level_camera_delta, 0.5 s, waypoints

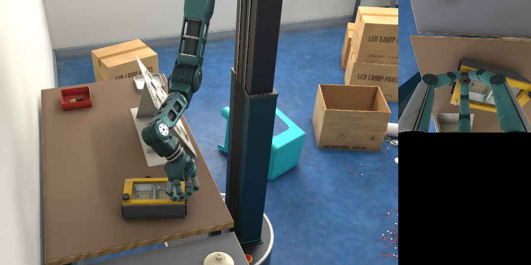R -57 1021 1081, 0 100 1, -98 0 20, 18, tips 0 -17 152, 15 9 152, -15 9 152. Base. Camera 1117, 0 58 81, 100 0 0

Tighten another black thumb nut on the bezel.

R499500501499628501486t500515492i482489489m518488489 B500500500
